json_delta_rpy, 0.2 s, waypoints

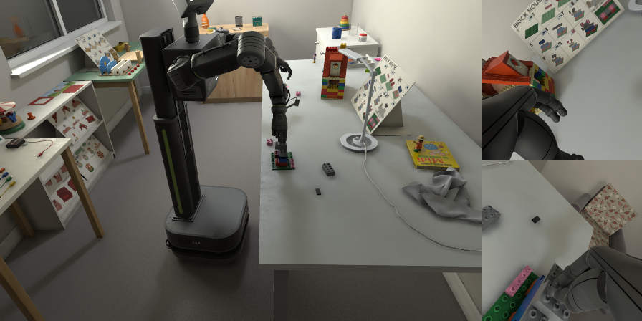R 456 -186 843, 0 -1 -100, 16 -99 0, 0, tips 13 42 102, 20 39 104, 5 39 104, -8 34 49, -18 34 44. L 402 402 907, 0 0 -100, -98 -18 0, 52, tips 13 -7 104, 20 -71 105, 6 -72 105, -8 -34 55, -18 -33 50. Base. Camera 554 -1363 1527, -20 81 -55, 98 20 -6

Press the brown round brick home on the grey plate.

{"right": {"position": {"x": -1.0, "y": -0.6, "z": -7.1}, "thumb": {"thumb_x": 4.5, "thumb_y": 24.0, "thumb_z": -15.0}, "index": {"index_x": -5.3, "index_y": -15.0, "index_z": -8.8}, "middle": {"middle_x": -1.5, "middle_y": -14.0, "middle_z": -8.5}, "ring": {"ring_x": 0.0, "ring_y": 0.5, "ring_z": -0.8}, "little": {"little_x": 0.1, "little_y": 0.4, "little_z": -0.9}}, "left": {"position": {"x": -0.2, "y": 0.0, "z": 0.0}, "thumb": {"thumb_x": 0.0, "thumb_y": -0.1, "thumb_z": 0.0}, "index": {"index_x": 0.1, "index_y": -0.5, "index_z": 0.3}, "ring": {"ring_x": 0.0, "ring_y": -0.1, "ring_z": 0.0}, "little": {"little_x": 0.2, "little_y": 0.1, "little_z": 0.0}}, "base": {"forward": -0.2, "left": 0.0, "turn_left": 0.0}}
